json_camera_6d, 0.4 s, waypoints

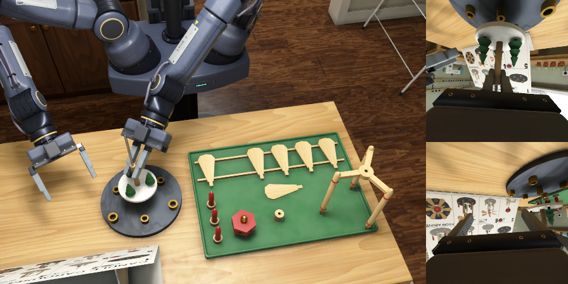R -358 107 1122, 46 89 6, 83 -45 34, 110. L -198 74 1089, -37 93 -6, 90 34 -26, 13. Base. Camera 1082, 1 -60 -80
{"right": {"position": [-0.358, 0.107, 1.122], "rotation": [-0.326, 0.109, 0.939, 0.827, -0.449, 0.339], "gripper": 0.110}, "left": {"position": [-0.198, 0.074, 1.089], "rotation": [0.216, 0.154, 0.964, 0.903, 0.344, -0.257], "gripper": 0.013}, "base": [0.000, 0.000, 0.000]}

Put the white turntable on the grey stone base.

{"right": {"position": [-0.358, 0.108, 1.122], "rotation": [-0.326, 0.109, 0.939, 0.827, -0.449, 0.340], "gripper": 0.110}, "left": {"position": [-0.198, 0.076, 1.094], "rotation": [0.216, 0.153, 0.964, 0.903, 0.344, -0.257], "gripper": 0.000}, "base": [0.000, 0.000, 0.000]}
